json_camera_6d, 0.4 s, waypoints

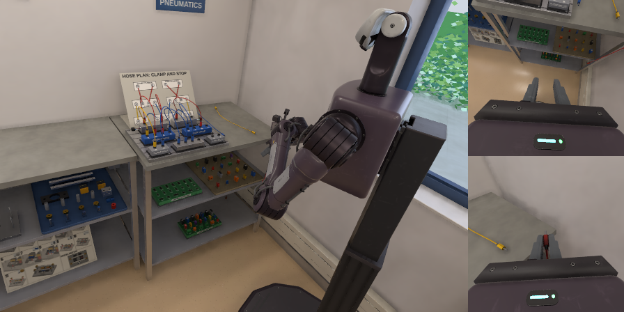R 265 -156 1688, 10 -6 99, 98 20 -8, 11. L 142 -15 1268, -49 44 75, 74 -24 62, 30. Base. Camera 1612, 14 -85 -51
{"right": {"position": [0.265, -0.156, 1.688], "rotation": [0.195, -0.978, -0.075, 0.976, 0.201, -0.085], "gripper": 0.011}, "left": {"position": [0.142, -0.015, 1.268], "rotation": [-0.454, -0.867, 0.206, 0.744, -0.242, 0.622], "gripper": 0.030}, "base": [0.000, 0.000, 0.000]}

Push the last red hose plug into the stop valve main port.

{"right": {"position": [0.265, -0.157, 1.688], "rotation": [0.195, -0.978, -0.075, 0.976, 0.201, -0.085], "gripper": 0.000}, "left": {"position": [0.142, -0.015, 1.267], "rotation": [-0.454, -0.867, 0.206, 0.744, -0.242, 0.622], "gripper": 0.030}, "base": [0.000, 0.000, 0.000]}
